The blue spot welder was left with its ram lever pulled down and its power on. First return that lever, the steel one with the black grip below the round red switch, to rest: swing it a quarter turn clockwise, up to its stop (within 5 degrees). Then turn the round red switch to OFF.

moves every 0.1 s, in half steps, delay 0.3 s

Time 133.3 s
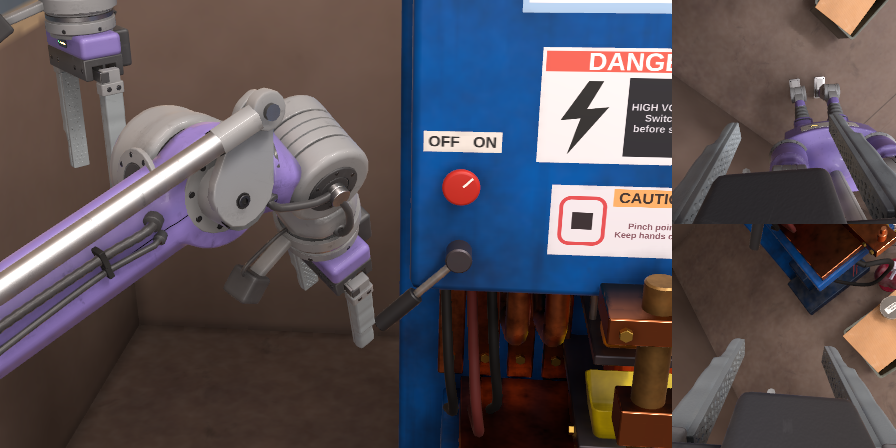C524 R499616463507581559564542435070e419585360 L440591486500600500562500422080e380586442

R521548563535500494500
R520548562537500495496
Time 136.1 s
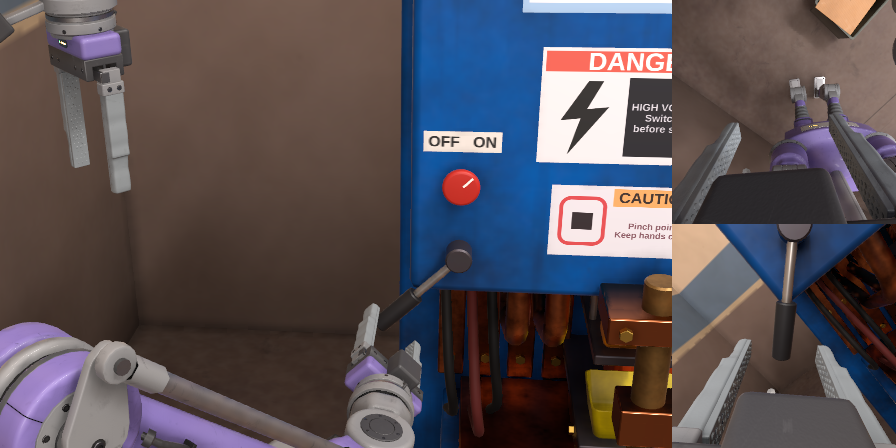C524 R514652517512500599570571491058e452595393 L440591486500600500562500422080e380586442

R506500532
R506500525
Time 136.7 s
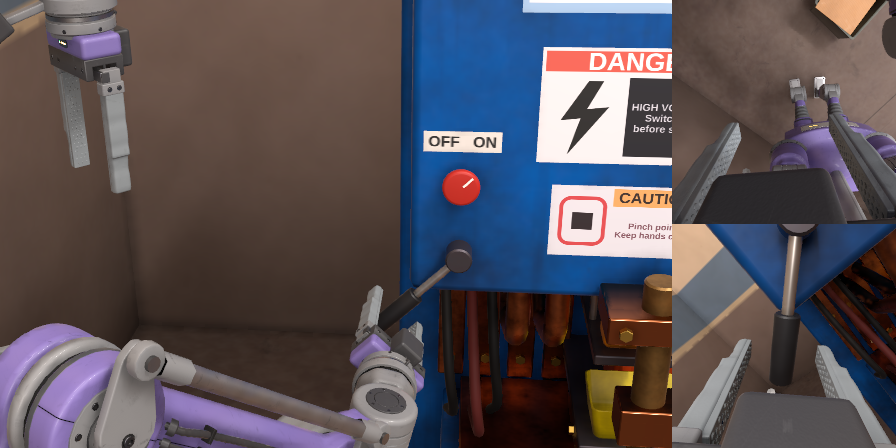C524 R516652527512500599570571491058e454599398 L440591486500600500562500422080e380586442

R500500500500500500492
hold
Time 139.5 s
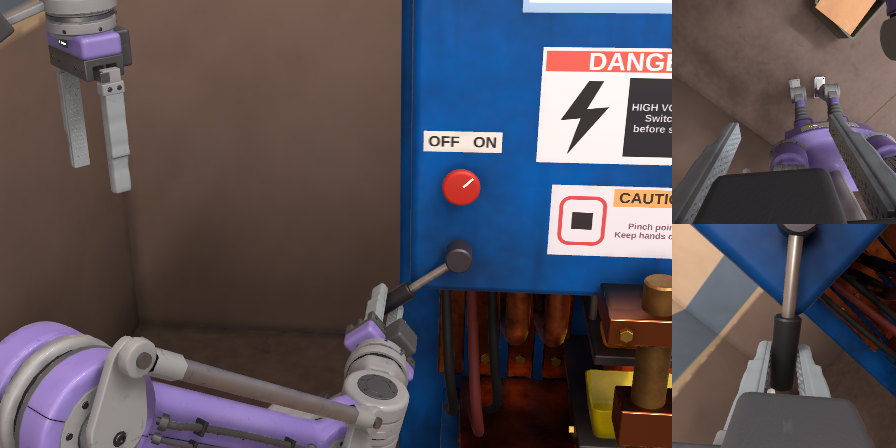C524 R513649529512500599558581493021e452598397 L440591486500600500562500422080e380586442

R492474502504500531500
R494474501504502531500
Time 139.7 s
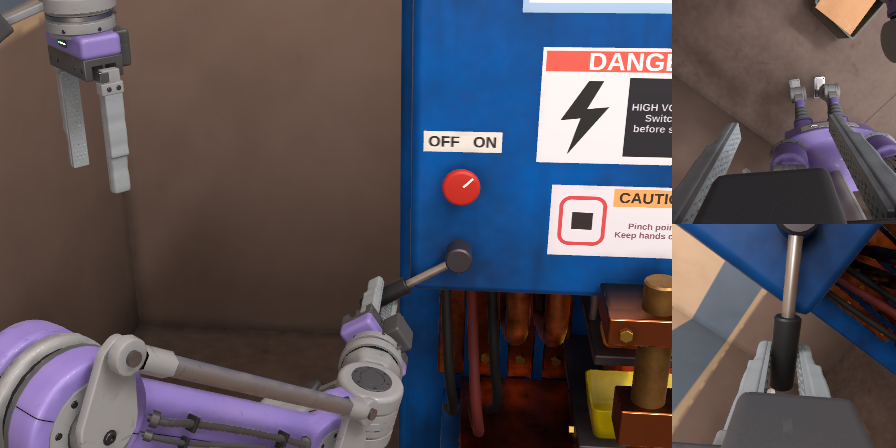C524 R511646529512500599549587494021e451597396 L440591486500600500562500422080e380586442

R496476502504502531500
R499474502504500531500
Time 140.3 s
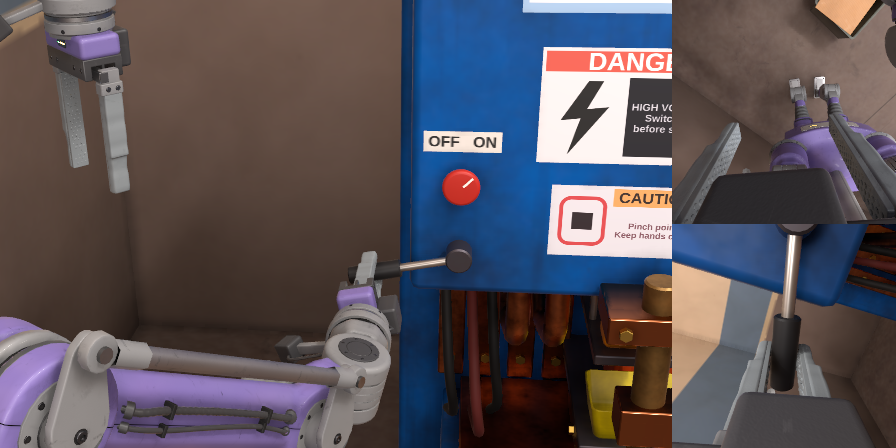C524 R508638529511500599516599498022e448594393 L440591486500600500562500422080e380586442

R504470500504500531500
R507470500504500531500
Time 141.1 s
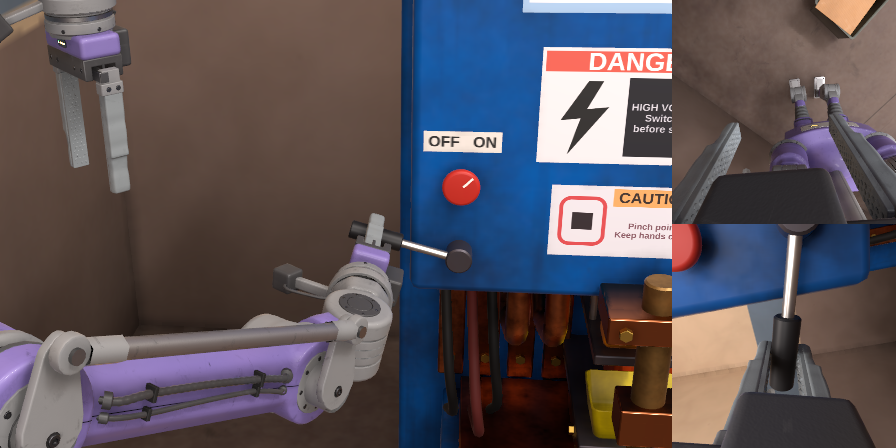C524 R509625529511501599470595503022e445592389 L440591486500600500562500422080e380586442

R519476500505502529500
R520480498503502528500
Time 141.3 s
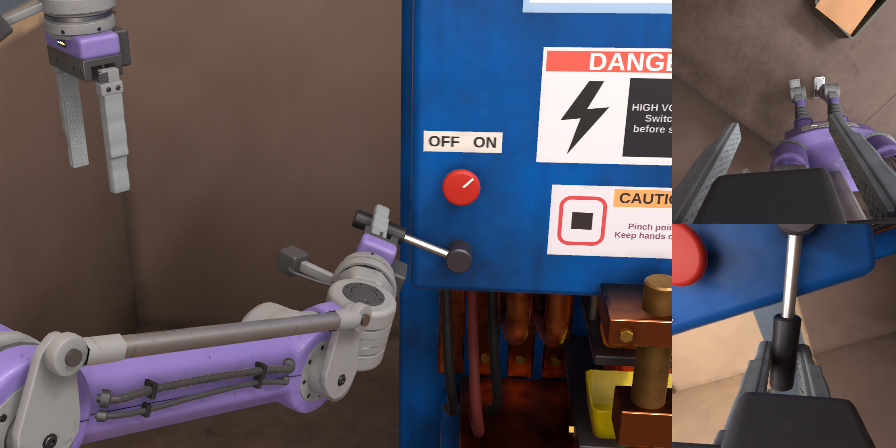C524 R510622529511501599459591504022e444591388 L440591486500600500562500422080e380586442

R520484498504500524500
R517488499503500521500
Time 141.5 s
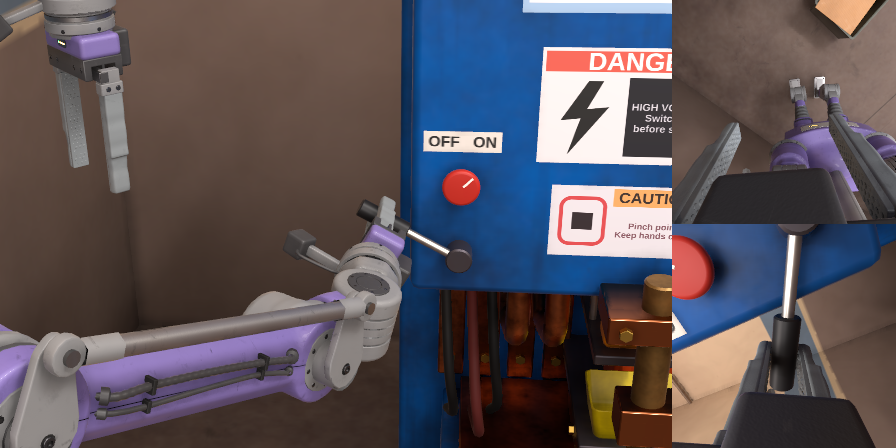C524 R512619529511501599449586505022e444591388 L440591486500600500562500422080e380586442

R515490498503502518500
R514492500502502515500
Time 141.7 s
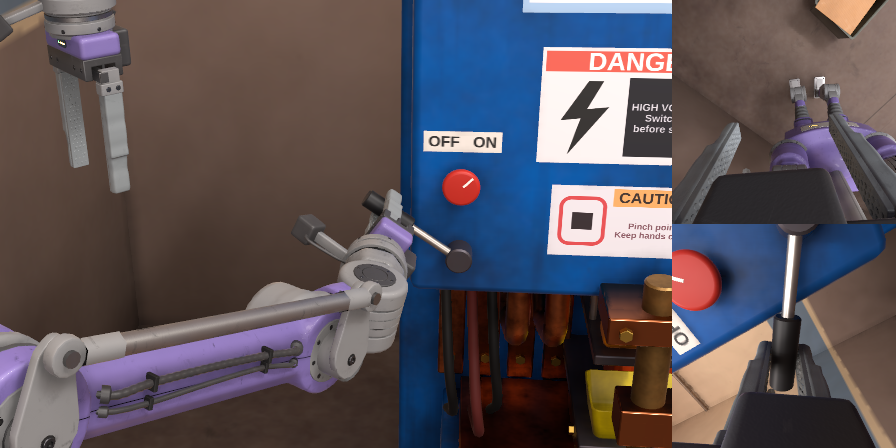C524 R513617529511501599441580506022e444591387 L440591486500600500562500422080e380586442

R513494499501502513500
R510498499500502507500
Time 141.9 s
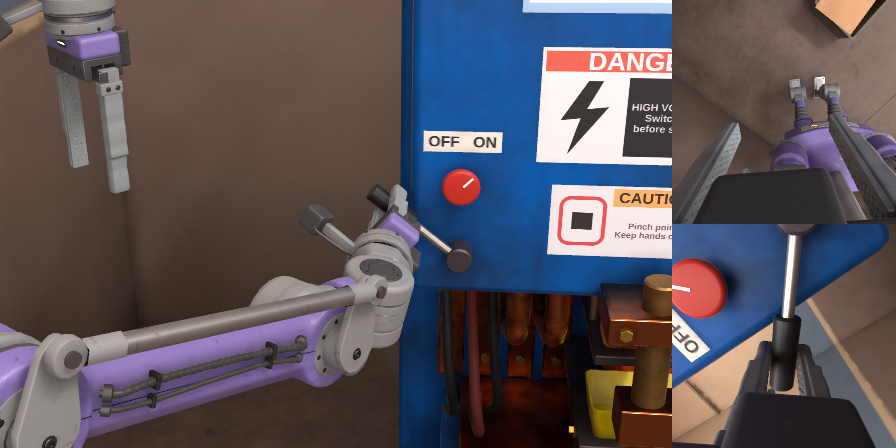C524 R514616529511500599435576507022e445591388 L440591486500600500562500422080e380586442

R507502500500502504500
hold
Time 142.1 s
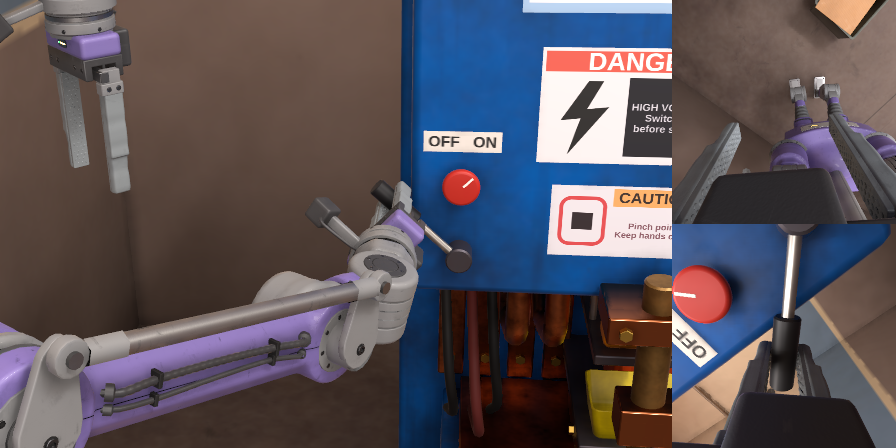C524 R515614529511500599431572508022e445592388 L440591486500600500562500422080e380586442

hold
R504504500500502500539
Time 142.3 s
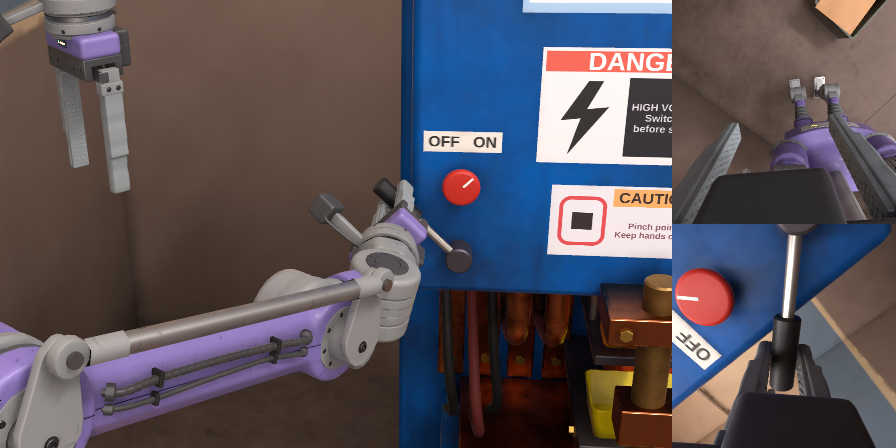C524 R516614529511500599430571508022e445592388 L440591486500600500562500422080e380586442

hold
hold
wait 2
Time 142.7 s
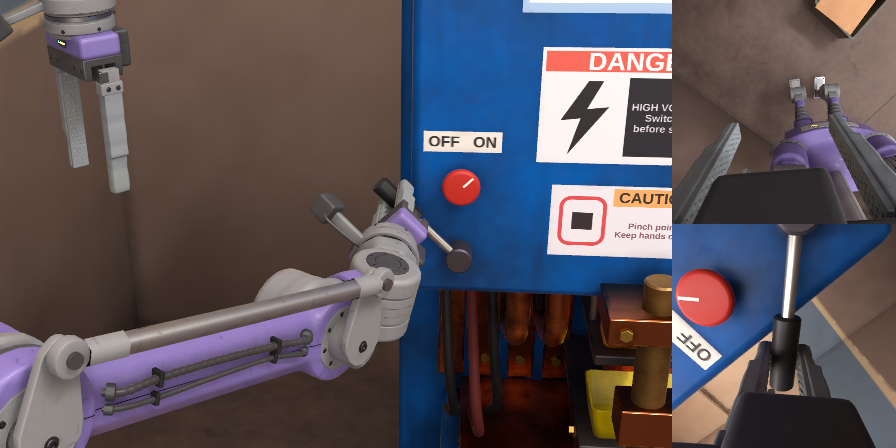C524 R516614529511500599430571508022e445592388 L440591486500600500562500422080e380586442

hold
hold
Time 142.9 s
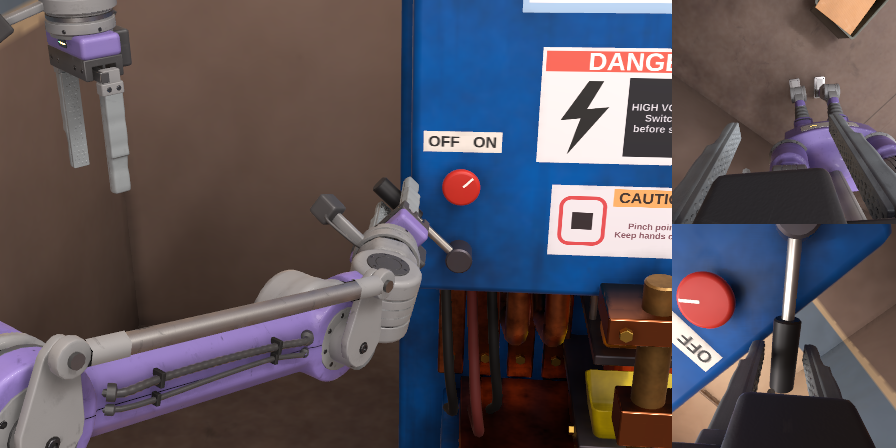C524 R516614529512500599430570508041e445592388 L440591486500600500562500422080e380586442

hold
R502500494
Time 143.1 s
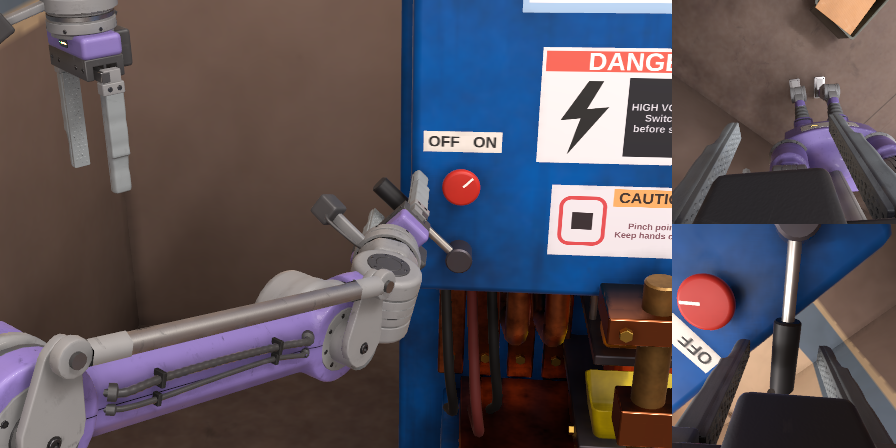C524 R517614529512500599429570508061e445592388 L440591486500600500562500422080e380586442

R500500488
R500500478
R500498469
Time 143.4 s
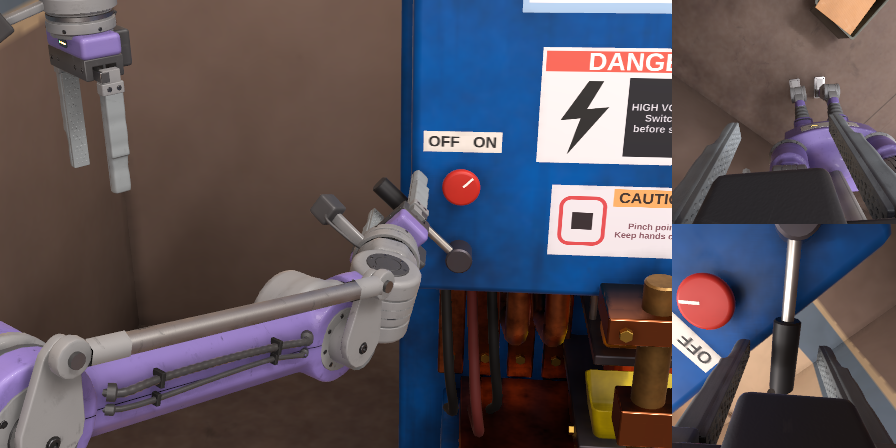C524 R516614529512500599429570508061e445592388 L440591486500600500562500422080e380586442

R506498461
R514498459
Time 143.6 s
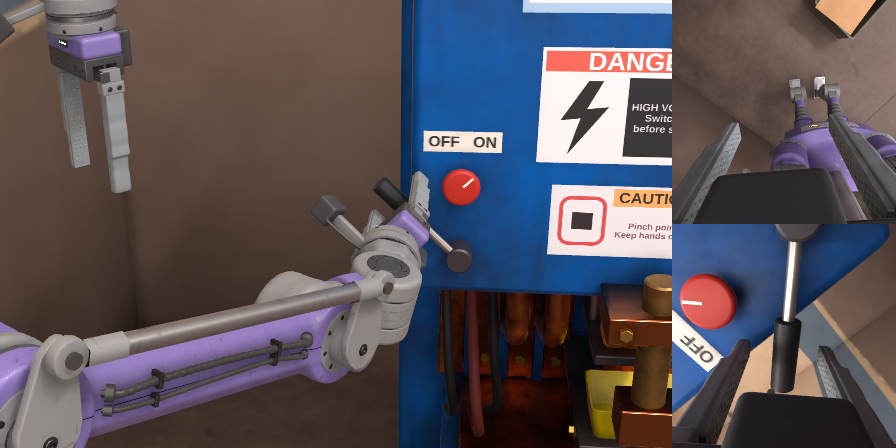C524 R517614527512500599430570508061e445591387 L440591486500600500562500422080e380586442

R524496463
R533492471
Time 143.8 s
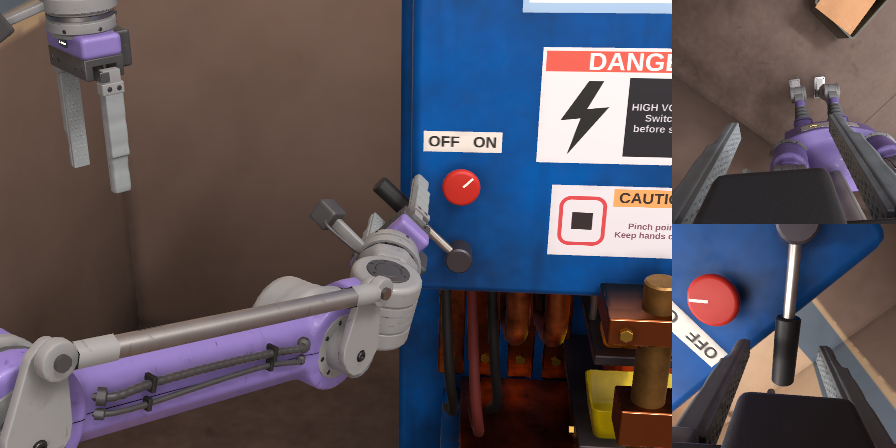C524 R517614524512500599430570508061e444590385 L440591486500600500562500422080e380586442

R540490478
R543490485
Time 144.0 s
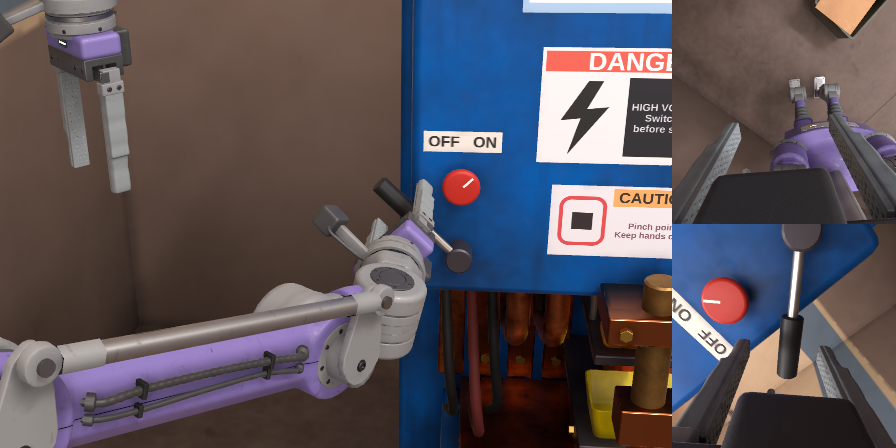C524 R518614520512500599430570508061e443590383 L440591486500600500562500422080e380586442

R544492495
R543492506
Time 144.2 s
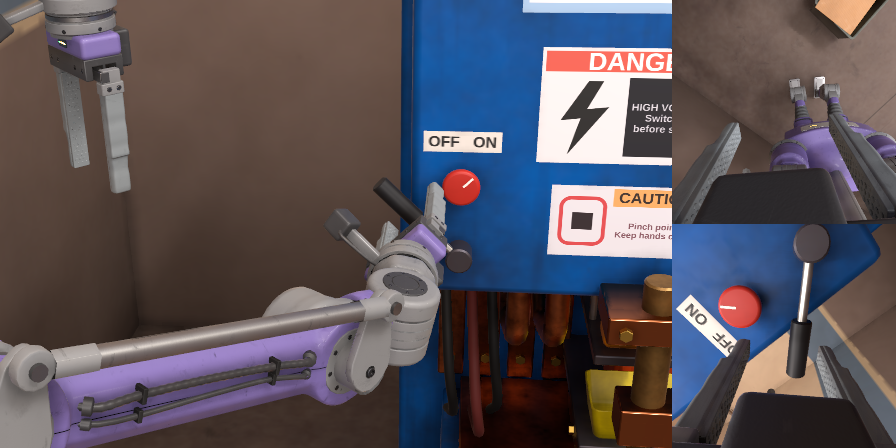C524 R521613516512500599430570508061e443590382 L440591486500600500562500422080e380586442

R535494515
R524496522
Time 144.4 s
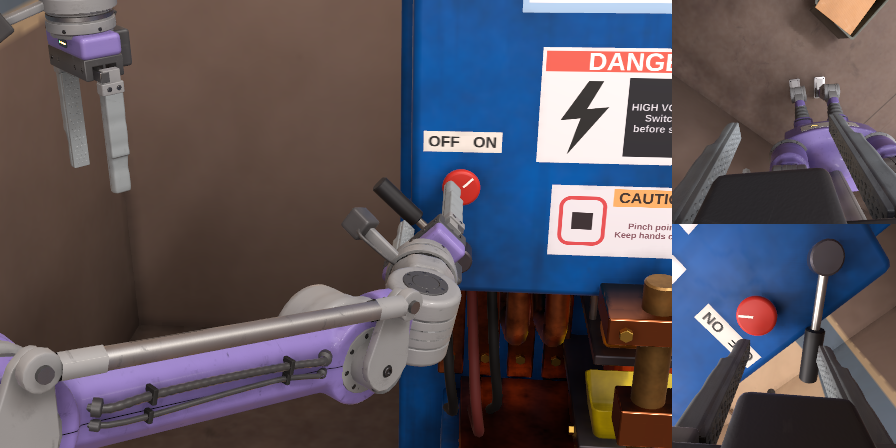C524 R526612515512500599430570508061e444590383 L440591486500600500562500422080e380586442

R514498523
R505500518
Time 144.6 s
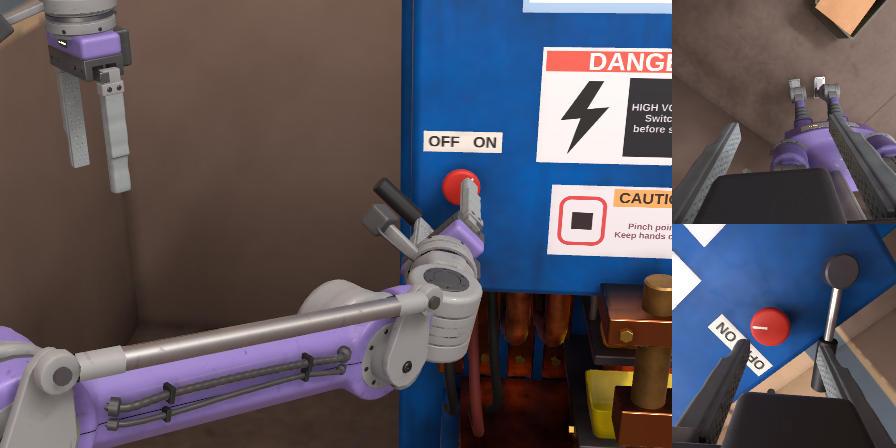C524 R530611515512500599429570508061e447591385 L440591486500600500562500422080e380586442

R502500508
hold
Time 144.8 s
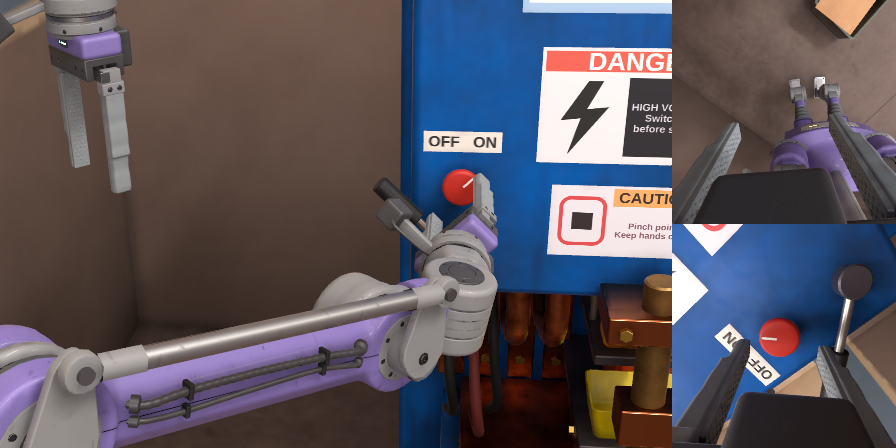C524 R533611517512500599429570508061e449593387 L440591486500600500562500422080e380586442

hold
R501500506
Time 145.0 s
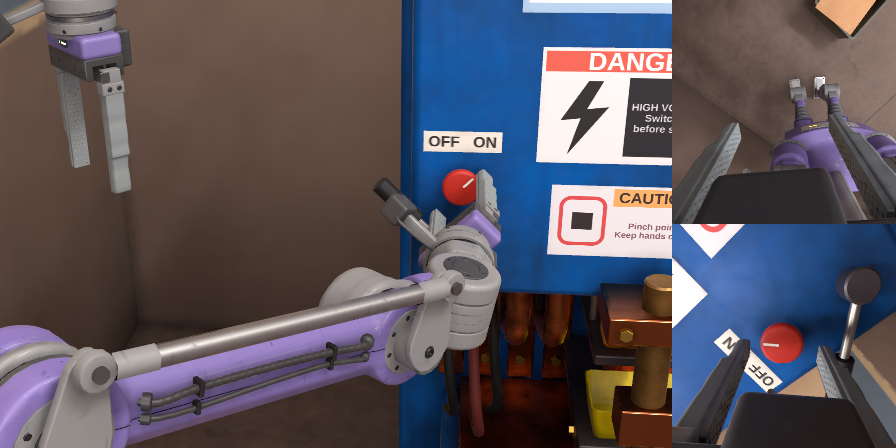C524 R534611519512500599430570508061e451594388 L440591486500600500562500422080e380586442

R502500511
R501498517
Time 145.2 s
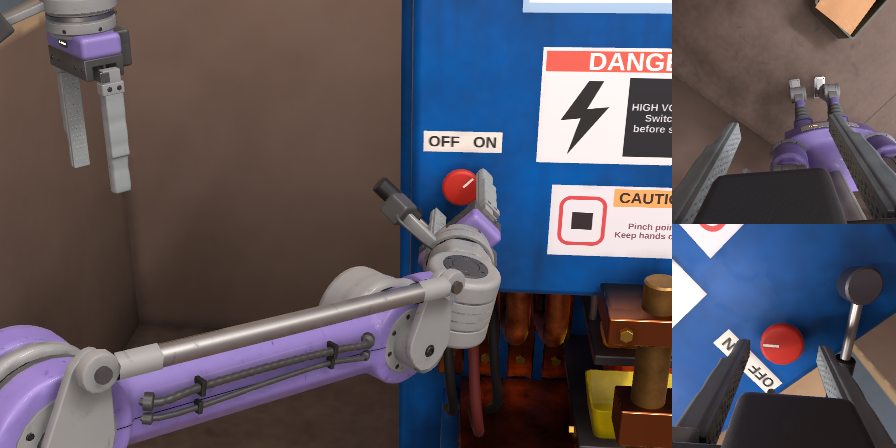C524 R534611520512500599430570508061e451594388 L440591486500600500562500422080e380586442

R500498522
R501500524
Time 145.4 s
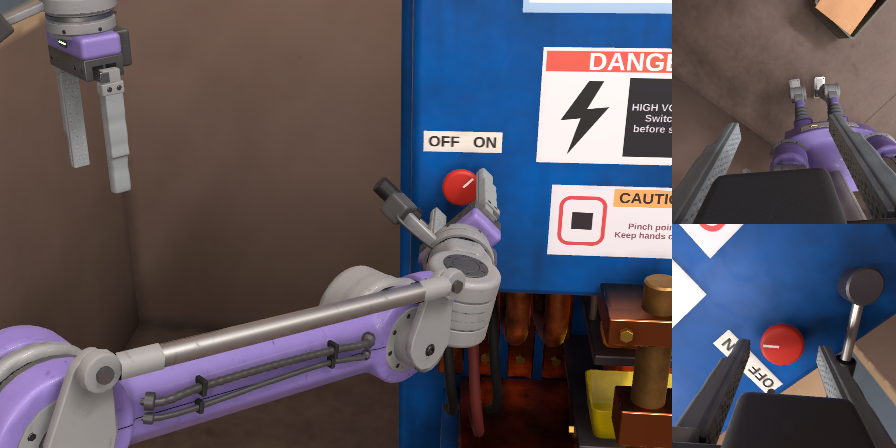C524 R534611520512500599430570508061e451594389 L440591486500600500562500422080e380586442

R502500523
R501500517
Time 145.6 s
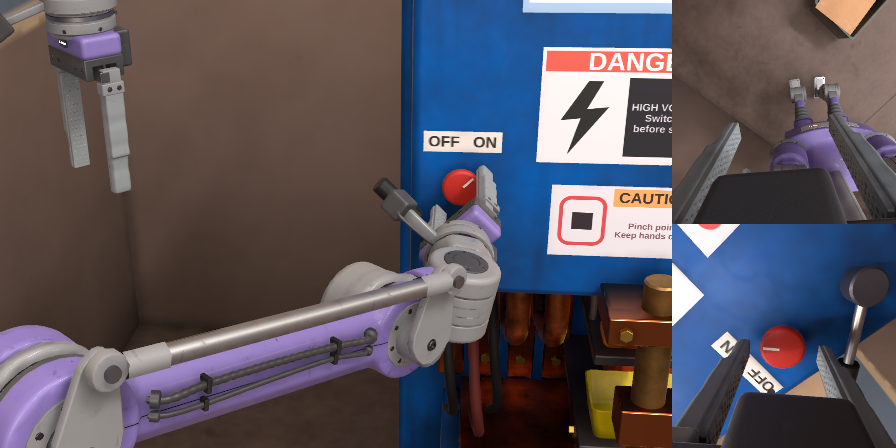C524 R534611522512500599430570508061e452594390 L440591486500600500562500422080e380586442

R502500511
hold
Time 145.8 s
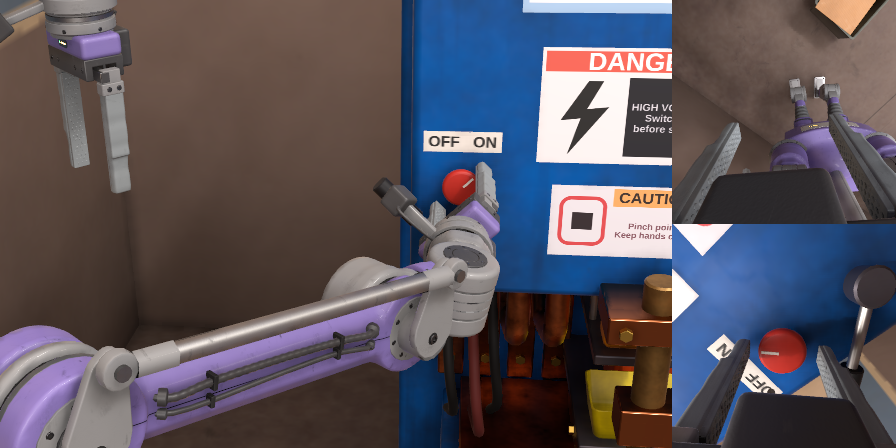C524 R535611525512500599430570508061e453595391 L440591486500600500562500422080e380586442

hold
R500500500498500499493
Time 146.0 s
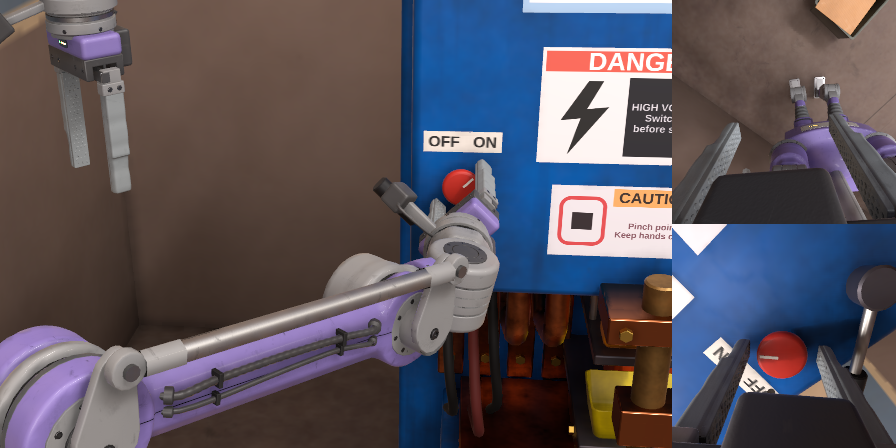C524 R535611527512500599430570508061e453596392 L440591486500600500562500422080e380586442

hold
R500500500500500500493
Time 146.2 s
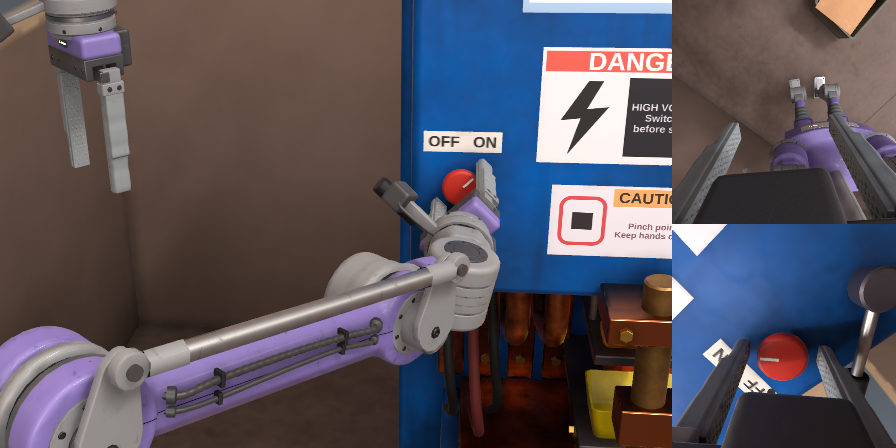C524 R535611527512500599430570508061e454596393 L440591486500600500562500422080e380586442

R500500500502500501493
R500500500500500500493
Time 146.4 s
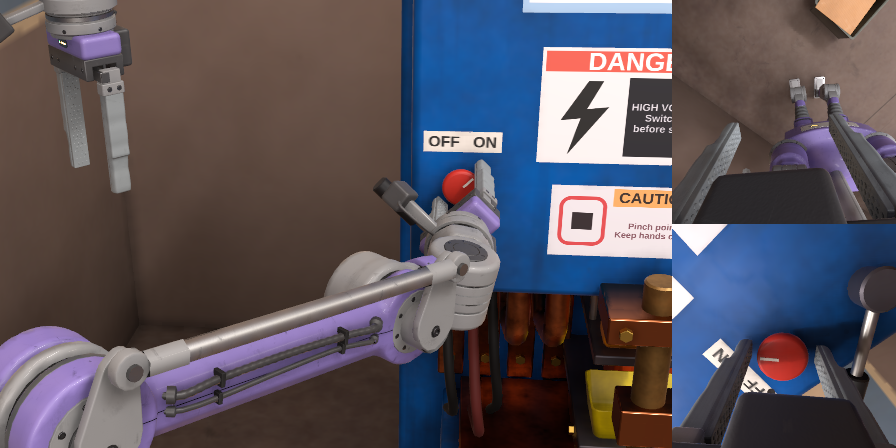C524 R535611527512501599430571508053e454596393 L440591486500600500562500422080e380586442

R500500500500500500493
R500502500500500500493
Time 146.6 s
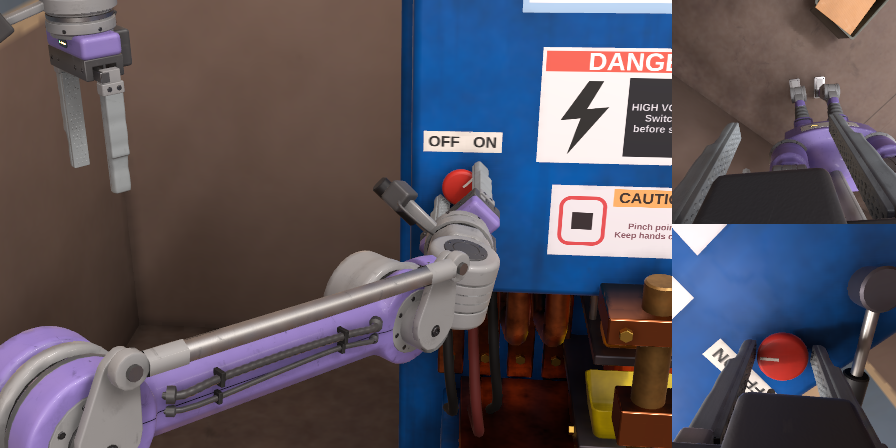C524 R535611527512501599430571508046e454596393 L440591486500600500562500422080e380586442

hold
hold
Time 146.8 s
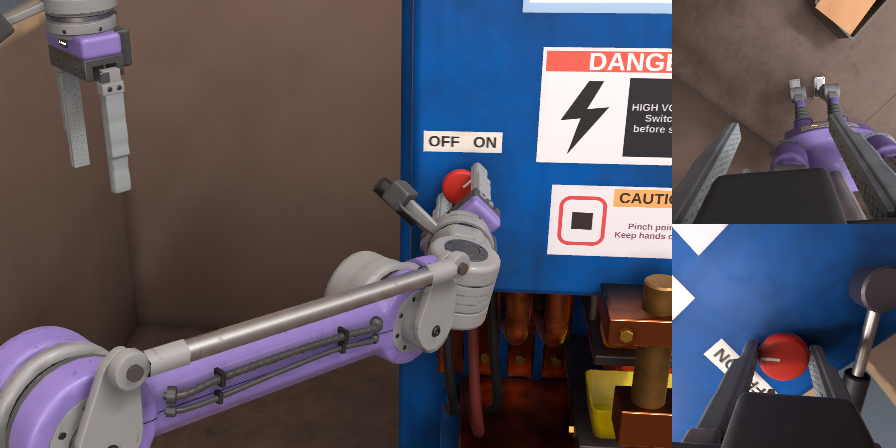C524 R535610527512501599430571508044e454596393 L440591486500600500562500422080e380586442

hold
R500502500499500497500
R500500500498500492500
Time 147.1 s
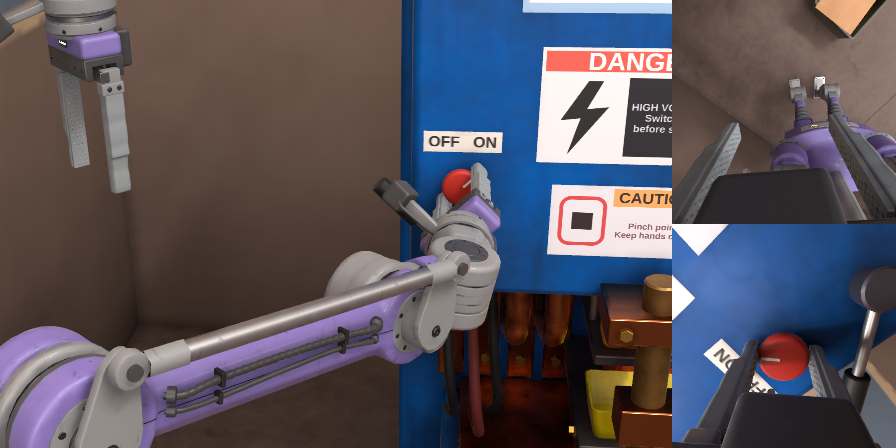C524 R535610527512500599430571508044e454596393 L440591486500600500562500422080e380586442

R502500501498500485500
R502502501497500479500
R501502503496498469500
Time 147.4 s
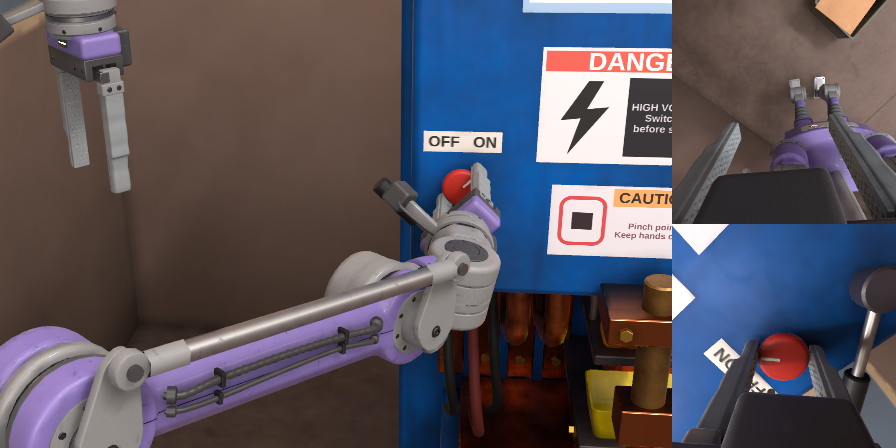C524 R535610527512500599431572508044e454596393 L440591486500600500562500422080e380586442

R501502503496500462500
R502502501494500458500
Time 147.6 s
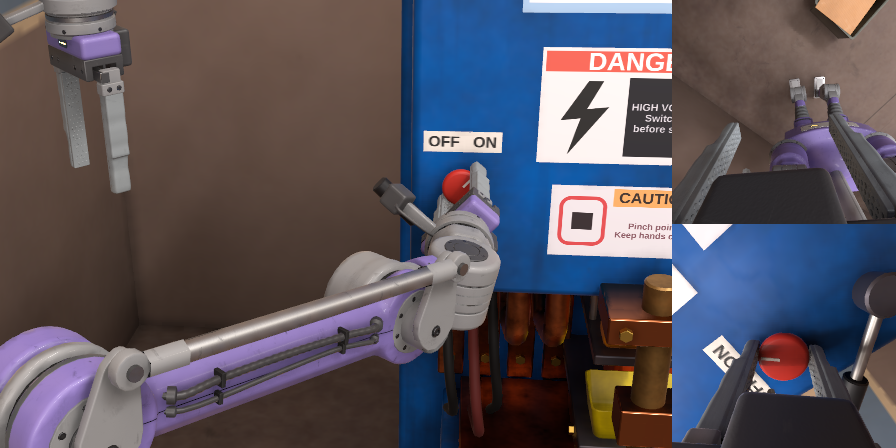C524 R535610527512500599435576508044e454596393 L440591486500600500562500422080e380586442

R502502501493500455500
R502502501494500454500
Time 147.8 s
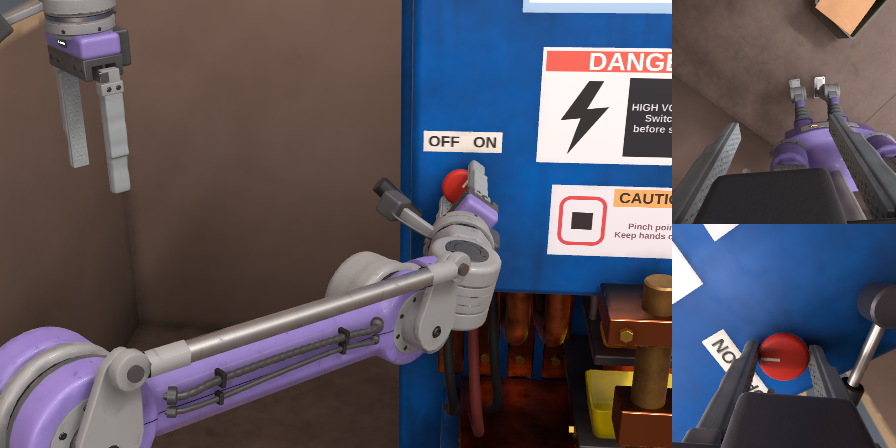C524 R535610527512500599445583507044e454596393 L440591486500600500562500422080e380586442

R502502501493500451500
R502502501493500451500
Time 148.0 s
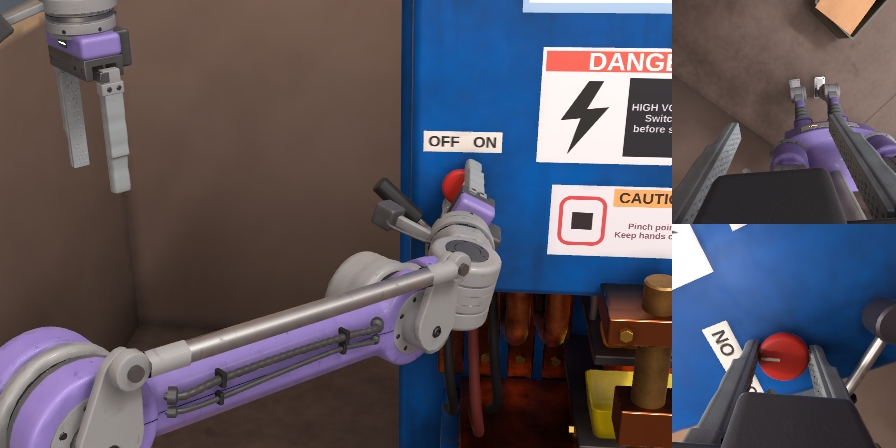C524 R535610527512500599459591505044e454596393 L440591486500600500562500422080e380586442

R500502500494500454500
R500502500494500454500
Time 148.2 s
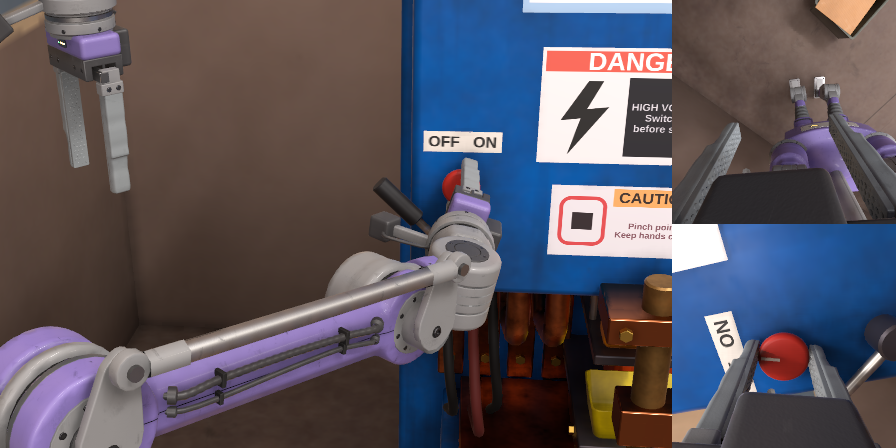C524 R535610527512500599475597503044e454596393 L440591486500600500562500422080e380586442

R500502500492500452500
R500502500492500452500
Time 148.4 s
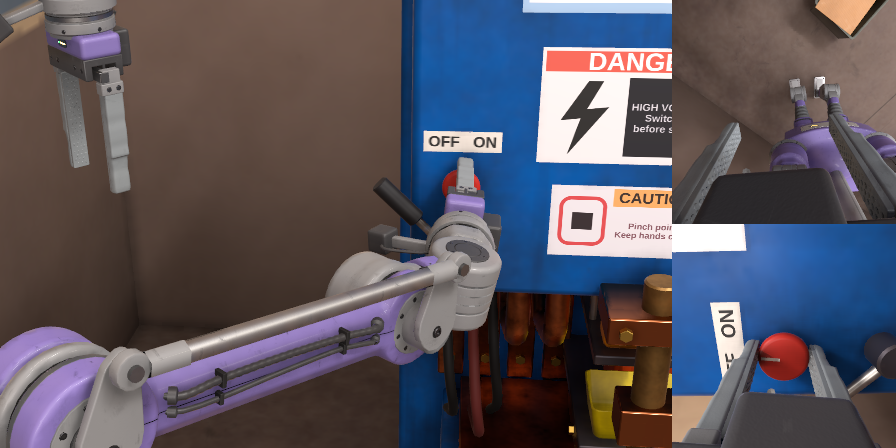C524 R535610527512500599493600501044e454597393 L440591486500600500562500422080e380586442

R500504500492500452500
R500504500492500452500
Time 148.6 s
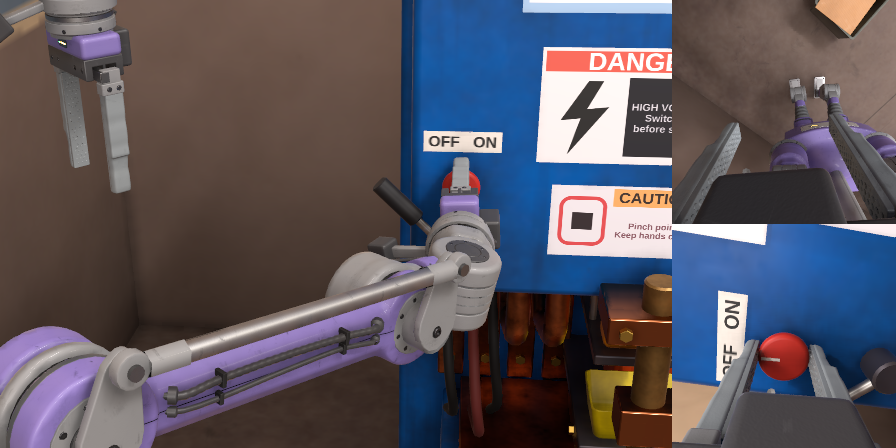C524 R535610527512500599510599499044e454596393 L440591486500600500562500422080e380586442

R500504500494500454500
R500504500493500455500
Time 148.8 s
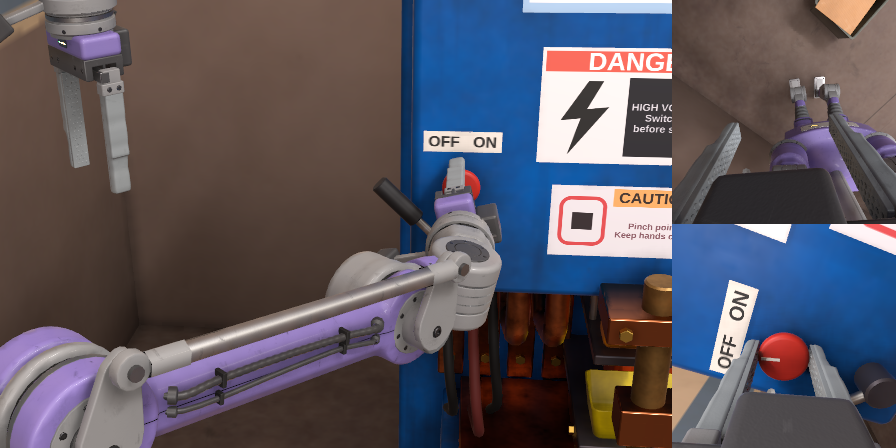C524 R535610527512500599527596497044e454596393 L440591486500600500562500422080e380586442

R500504500495500459500
R500504500495500466500
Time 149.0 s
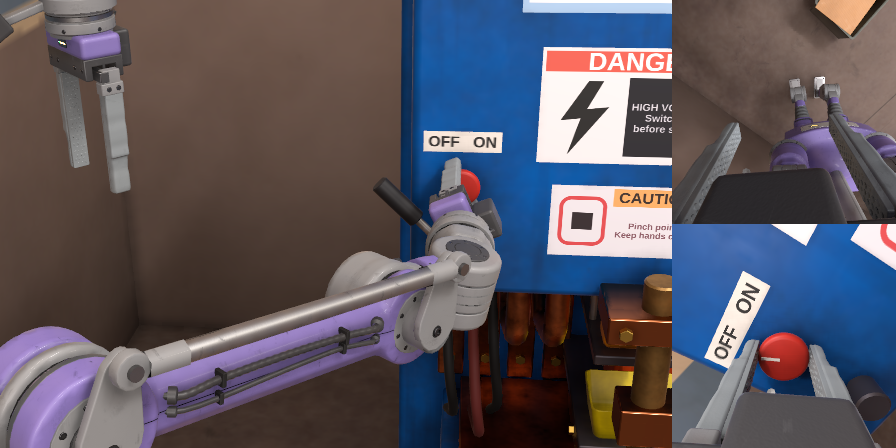C524 R535610527512500599544590495044e454596393 L440591486500600500562500422080e380586442

R502504501496500473500
R502504501496500483500
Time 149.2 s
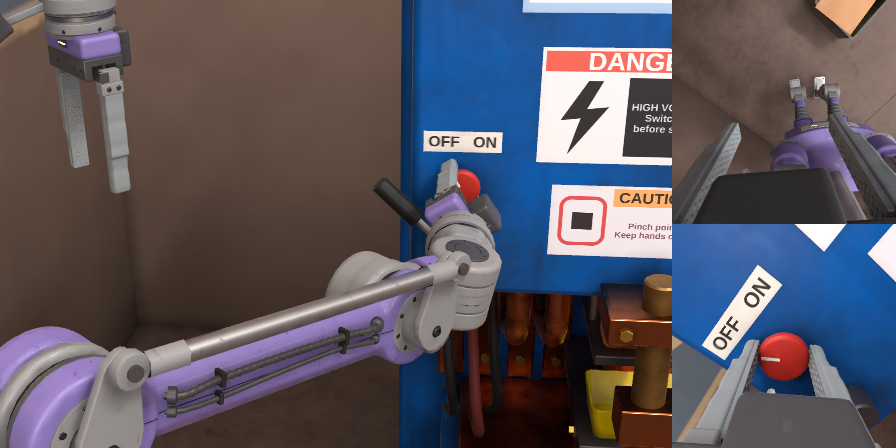C524 R535610527512500599558581493044e454596393 L440591486500600500562500422080e380586442

R502504501496500491500
hold
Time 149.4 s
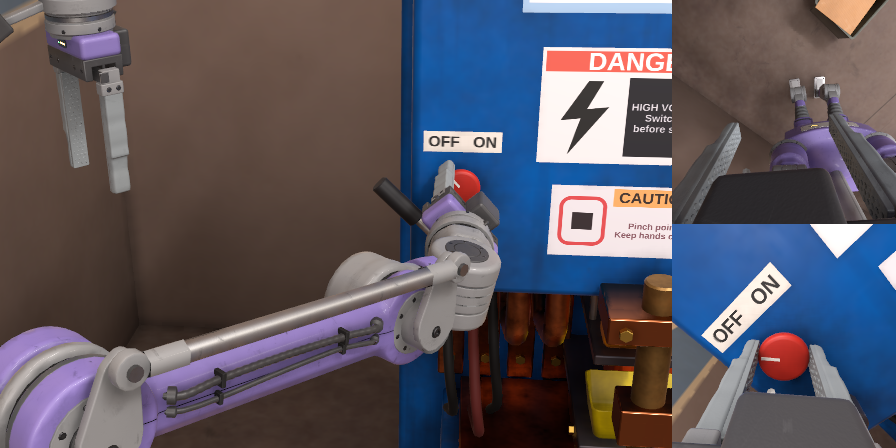C524 R535610527512499599567574492044e454596393 L440591486500600500562500422080e380586442

R502504501498500496500
hold
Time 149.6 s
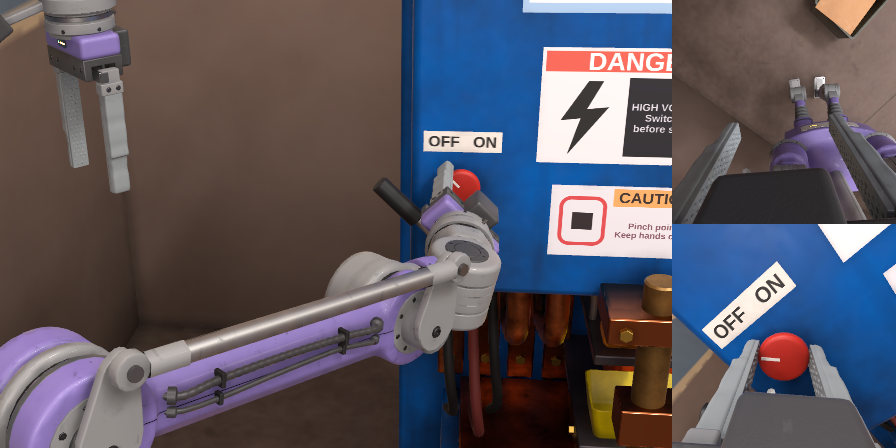C524 R535610527512499599570571492044e454597393 L440591486500600500562500422080e380586442

hold
R502504501498500496536
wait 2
R500502500
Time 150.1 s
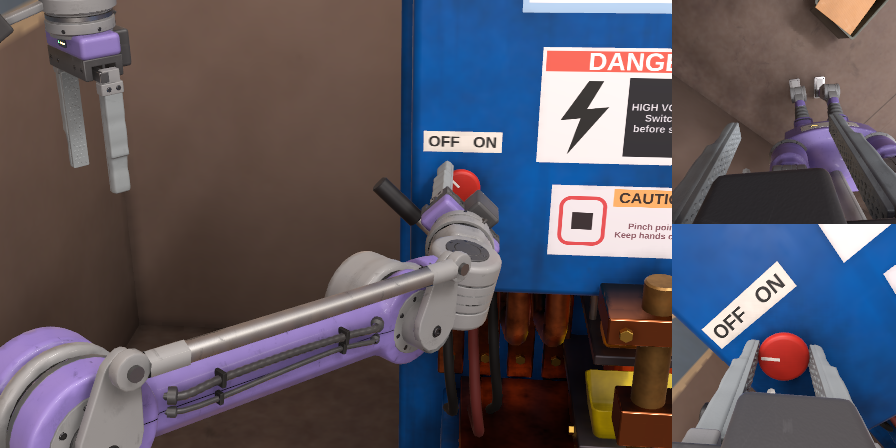C524 R535610527512500599570571492044e454597393 L440591486500600500562500422080e380586442

hold
hold
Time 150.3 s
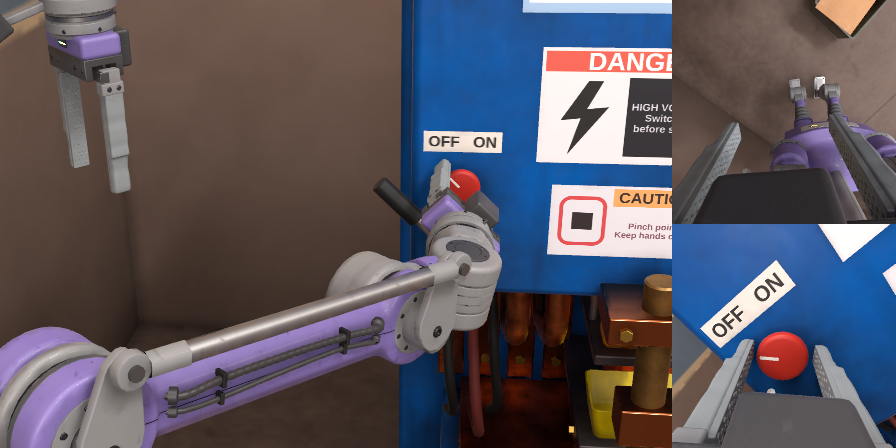C524 R535611527512500599571570491061e454597393 L440591486500600500562500422080e380586442

R499500494
R498500489
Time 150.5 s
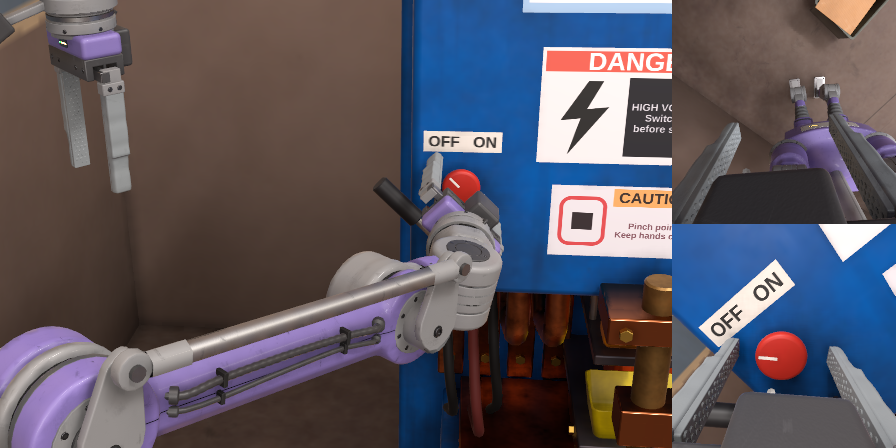C524 R535611527512500599571570491080e454597393 L440591486500600500562500422080e380586442

R496500473
R496498455
